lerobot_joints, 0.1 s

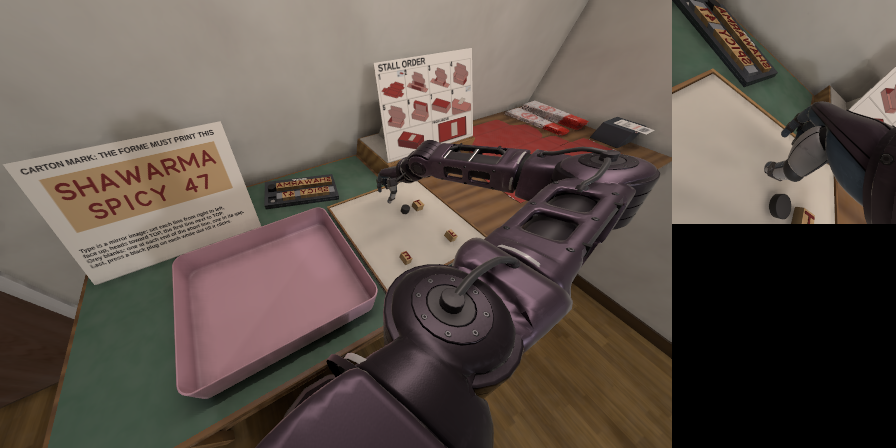R joints 79 110 -97 103 73 -38 27, 327 -553 68, 0 0 -100, 91 -42 0, 26, tips 13 12 104, 13 66 105, 6 37 62, -8 34 55, -18 32 50. Torso joints 605. Base. Head -49 49. Camera 100 -63 523, 43 -50 -75, -76 -65 0
{"j1.pos": 79.0, "j2.pos": 110.1, "j3.pos": -97.1, "j4.pos": 102.8, "j5.pos": 72.9, "j6.pos": -37.5, "j7.pos": 27.4, "grip.pos": 32, "thumb_x.pos": 13.1, "thumb_y.pos": 12.5, "thumb_z.pos": 104.2, "index_x.pos": 12.8, "index_y.pos": 65.9, "index_z.pos": 105.1, "middle_x.pos": 5.6, "middle_y.pos": 36.6, "middle_z.pos": 62.2, "ring_x.pos": -8.1, "ring_y.pos": 33.8, "ring_z.pos": 55.4, "little_x.pos": -17.6, "little_y.pos": 32.4, "little_z.pos": 50.0, "t1.pos": 604.8, "forward.pos": 0.0, "left.pos": 0.0, "turn_left.pos": 0.0, "pan.pos": -49.3, "tilt.pos": 48.6}

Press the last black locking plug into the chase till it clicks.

{"j1.pos": 77.7, "j2.pos": 115.9, "j3.pos": -98.1, "j4.pos": 101.2, "j5.pos": 80.5, "j6.pos": -34.2, "j7.pos": 17.4, "grip.pos": 32, "thumb_x.pos": 13.2, "thumb_y.pos": 12.2, "thumb_z.pos": 104.3, "index_x.pos": 12.8, "index_y.pos": 66.1, "index_z.pos": 105.3, "middle_x.pos": 5.6, "middle_y.pos": 36.6, "middle_z.pos": 62.3, "ring_x.pos": -8.2, "ring_y.pos": 34.0, "ring_z.pos": 54.8, "little_x.pos": -17.4, "little_y.pos": 32.4, "little_z.pos": 50.2, "t1.pos": 604.6, "forward.pos": 0.0, "left.pos": 0.0, "turn_left.pos": 0.0, "pan.pos": -49.1, "tilt.pos": 48.6}
